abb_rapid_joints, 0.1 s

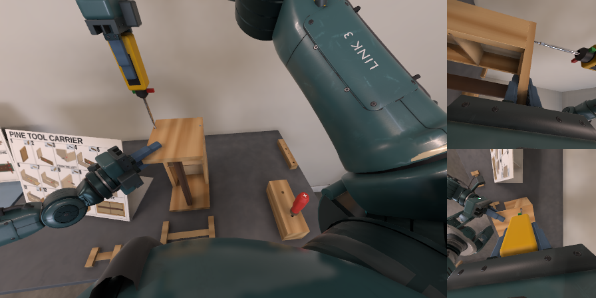R joints 122 -1 -106 43 -57 103 -27, 538 -17 469, 1 -1 -100, 94 -34 1, 42. L joints 82 48 -110 118 96 22 -111, 452 -6 292, 42 -91 0, 0 0 100, 15. Torso joints 482. Base. Head -26 45. Camera 103 -35 593, 64 -31 -70, -44 -90 0
T_ROB_R: MoveAbsJ [122.4,-1.5,-106.3,42.6,-56.7,103.1,-27.0], vmax, fine, tool0;
T_ROB_R: g_MoveTo 41.8;
T_ROB_L: MoveAbsJ [82.1,48.0,-110.0,117.7,95.5,21.6,-111.5], vmax, fine, tool0;
T_ROB_L: g_MoveTo 14.8;
Set_torso [482.0];
Set_base [0.0,0.0,0.0];
Set_head [-25.8,44.8];

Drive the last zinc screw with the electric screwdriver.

T_ROB_R: MoveAbsJ [122.4,-1.6,-106.3,42.3,-56.6,103.3,-26.9], vmax, fine, tool0;
T_ROB_R: g_MoveTo 31.8;
T_ROB_L: MoveAbsJ [82.0,48.0,-110.0,117.6,95.1,21.6,-111.1], vmax, fine, tool0;
T_ROB_L: g_MoveTo 0.0;
Set_head [-25.7,44.8];
